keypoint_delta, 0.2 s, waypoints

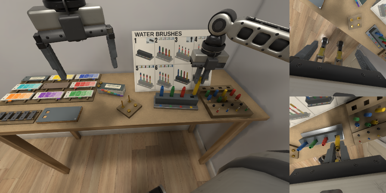R 226 302 398, 1 100 0, 100 -1 -6, 15. L -134 156 256, 0 100 0, 91 0 41, 110. Camera 448, 0 71 71, 100 0 0

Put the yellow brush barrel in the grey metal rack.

R496503498514500499485501500 L500500500
